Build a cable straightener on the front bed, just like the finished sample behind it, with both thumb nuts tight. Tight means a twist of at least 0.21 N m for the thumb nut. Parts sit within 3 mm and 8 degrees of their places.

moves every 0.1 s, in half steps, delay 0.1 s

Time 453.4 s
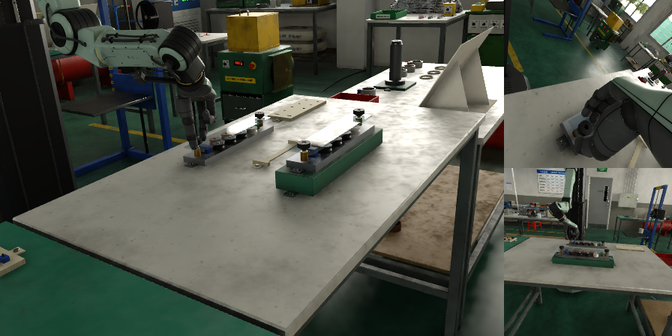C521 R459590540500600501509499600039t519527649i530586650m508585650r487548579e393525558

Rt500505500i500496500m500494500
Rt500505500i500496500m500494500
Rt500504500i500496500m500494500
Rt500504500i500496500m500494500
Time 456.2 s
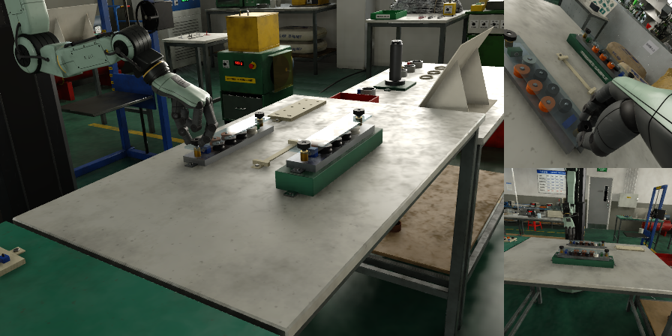C521 R460590539500600501595500467018t520537648i531573650m508575649r487552567e356540587

R500498500498554500500
R500498500498554500500
R500498500500554500500
R500498500500554500500
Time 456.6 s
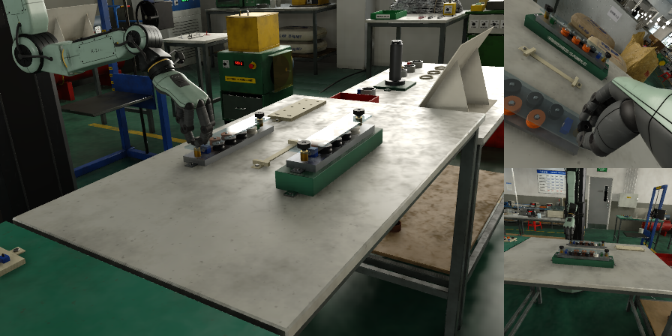C521 R460590539501600501573500432018t520537648i531573650m508575649r487552567e354540588

R502498500500558500500
R502500500500560500500
R502500498500562500500
R502500498500564502500
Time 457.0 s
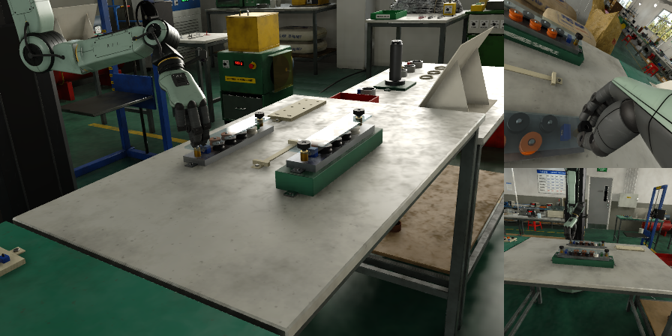C521 R461590539502600500536499407018t519536648i531572649m508575649r487552567e360539587

R500500498500564502500
R500500498502564502500
R500500498502566502500
R500500500500564502500
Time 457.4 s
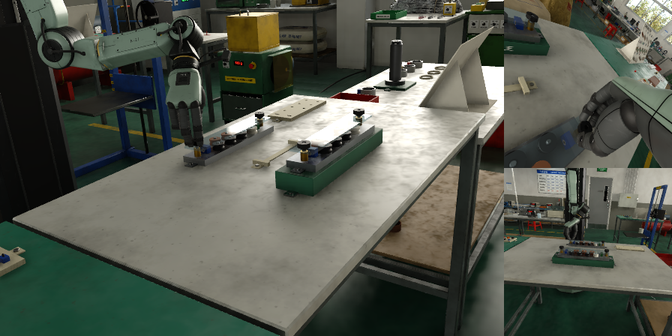C521 R460590538502600500487500401018t519536648i531572649m508574649r487552567e373537586

R500500500502564502500
R500498498502560502500
R500498498502548502500
R500498500502534502500
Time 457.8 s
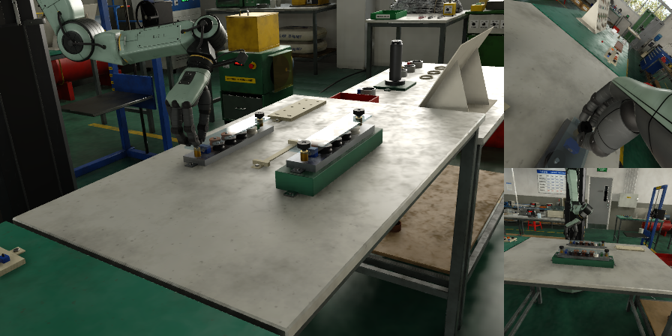C521 R460590538502600499443500418018t518536648i531572649m508574649r487552567e387533583

R500498500502516502500
hold
Rt504511497i499496499m500495498
Rt504509498i499497499
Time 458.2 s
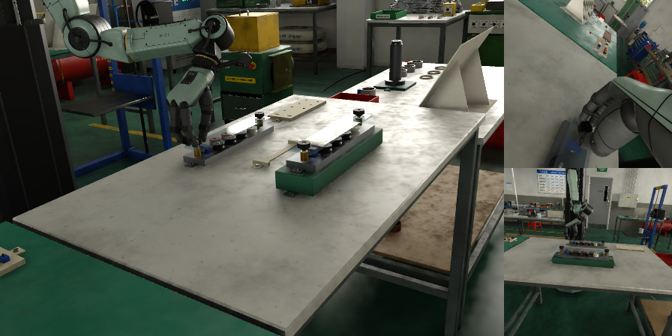C521 R460590538501600499435500424018t518536648i531572649m508574649r487552567e392531582

Rt502506499i499498499m500497499
Rt500502500i500499500m500499500
R498498500t499500500i500499500m500501500
Rt499500500i500501500
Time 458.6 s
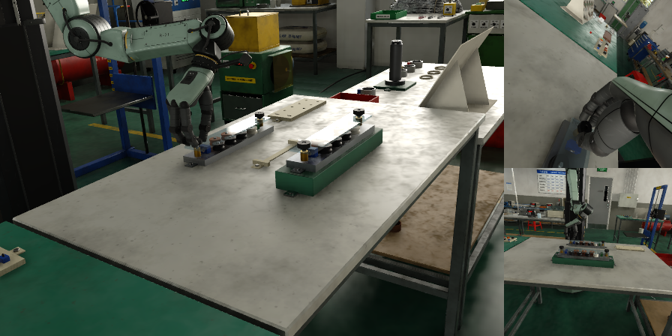C521 R460590538501600499435500424020t519535649i531573650m508575649r487552567e392531582

Rt499500499m500501499
Rt499499500i500501500m500501500
Rt500497500i500504500m500504500
Rt500492500i500511500m500508501r500498504
Ri500511500m500508501r500497507
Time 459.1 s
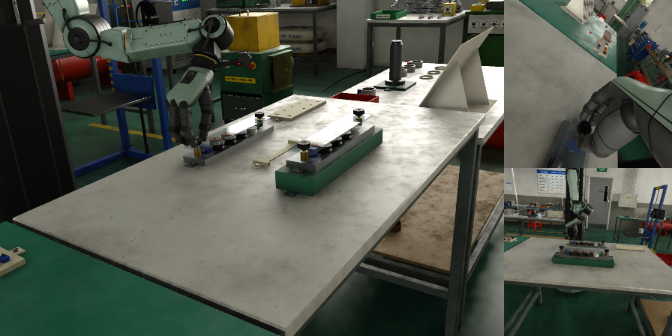C521 R460590538501600499435500424026t518532649i531576650m508578649r487552567e392531582

Rt501496500i500507500r500497508
Rr500499507
Rr500499505
hold
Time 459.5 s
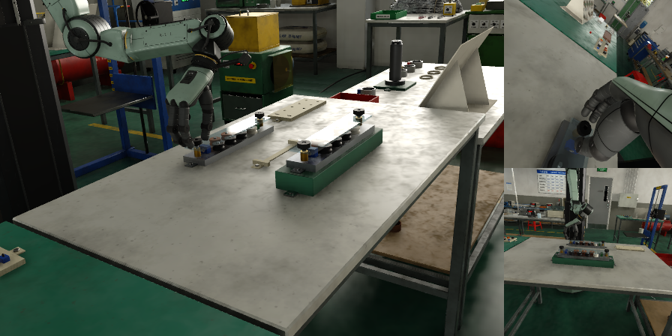C521 R460590538501600499435500424039t519527649i531585650m508585650r487549577e392531582

Rr500500502
R500500500500496500500
R500500500500478500500
R500500500500458500500
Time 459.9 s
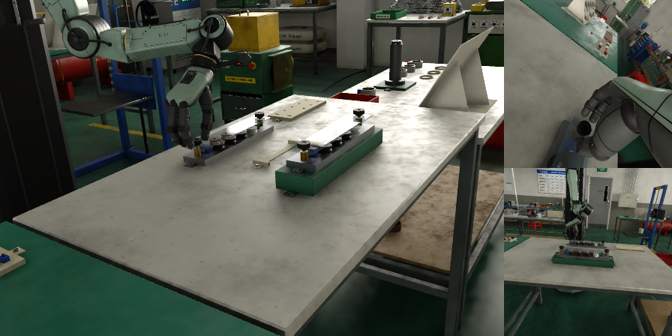C521 R460590538501600500438500422039t519527649i531585650m508585650r487549579e392531582

R498500500500436500500
R500500500500420498500
R498500500500418498500
R498500500498420498500
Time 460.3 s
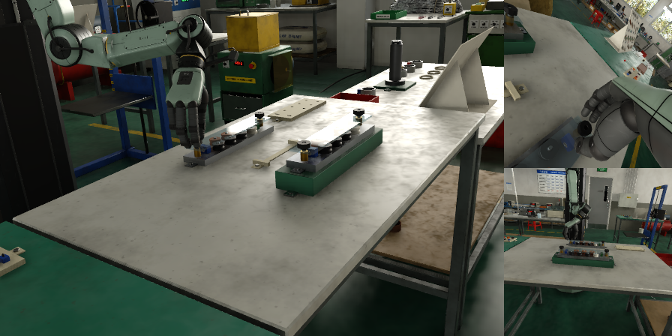C521 R460590538500600501485501401039t519527649i531585650m508585650r487549579e378536585

R500500498498422498500
R500502498500428498500
R500500500500434498500
R498500500500438498500
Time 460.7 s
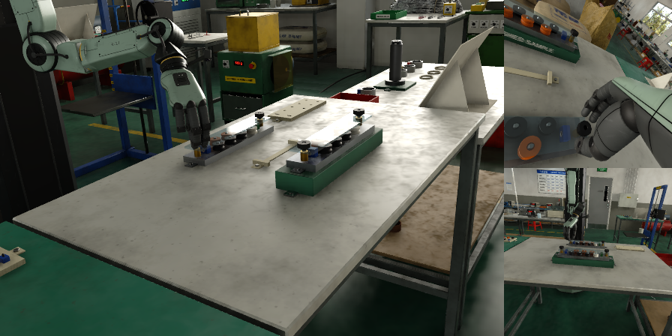C521 R460590538500600500541500409039t519527649i531585650m508585650r487549579e362539587

R498500500500442498500
R500500500500446498500
R500500500502446498500
R500500500502446498500
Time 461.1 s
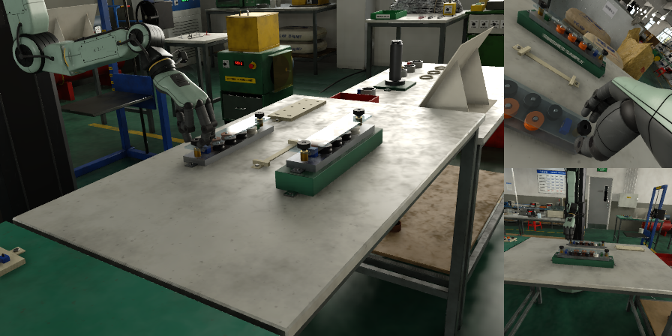C521 R460590539500600500577500436039t519527649i531585650m508585650r487549579e355540588

R500500500500448498500
R500500500500448500500
R500500498500448500500
R502500498500446500500
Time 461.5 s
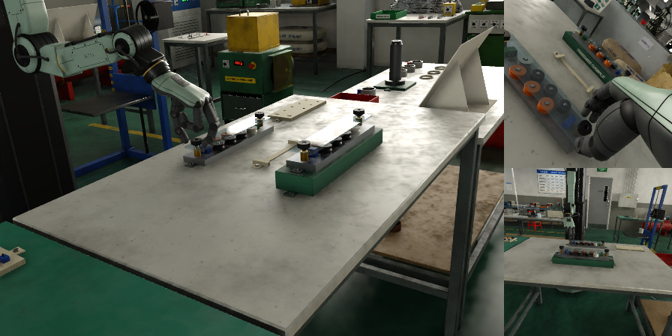C521 R460590539500600500596500472039t519527649i531585650m508585650r487549579e355540587

R500500500502442500500
R500500500502440500500
R500500500500438500500
R500500500500432502500
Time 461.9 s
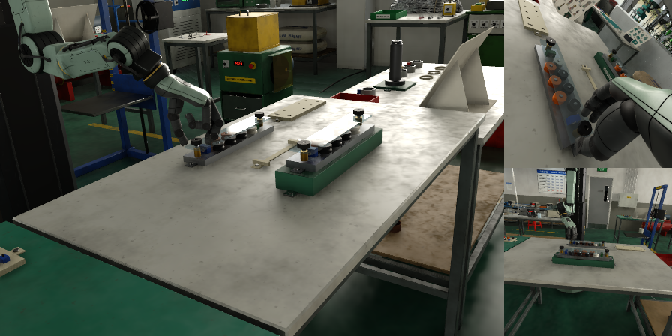C521 R460590540501600500599499517039t519527649i531585650m508585650r487549579e361539582

R500500498500426502500
R500500498500420502500
R500500498502416502500
R500500498502414502500
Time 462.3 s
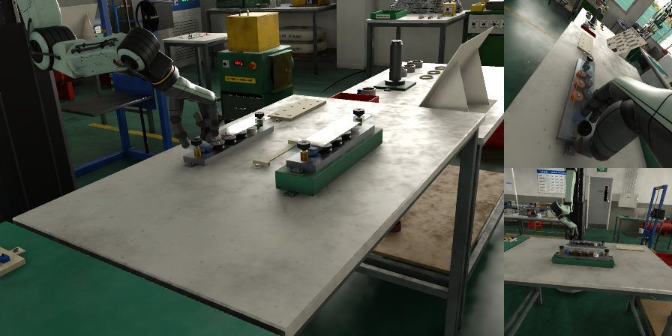C521 R460590540501600500572500569039t519527649i531585650m508585650r487549579e373536571

R500500500500414502500
R500500500498414504500
R500498500498420504500
R500498500500436502500
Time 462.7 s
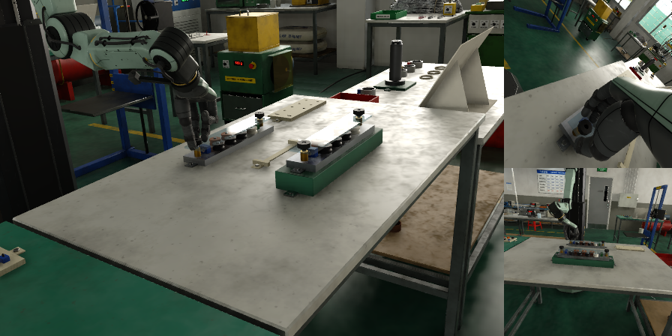C521 R460590539501600500515500599039t519527649i531585650m508585650r487549579e389528560

R500500500500456502500
R498498502500478504500
hold
hold
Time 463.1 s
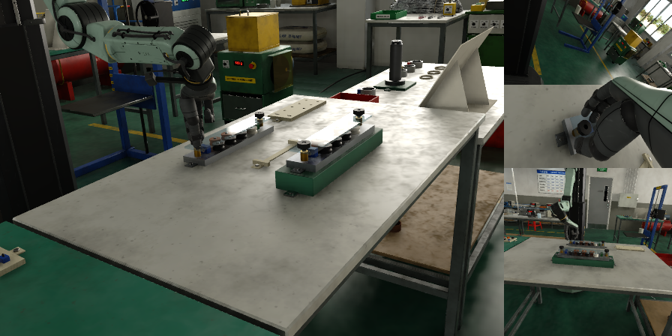C521 R460590539500600501487499599039t519527649i531585650m508585650r487549579e398522557

hold
Rt500503500i500498500m500497500
Rt500505500i500495500m500494500
Rt500505500
Rt500505500i500495500m500494500
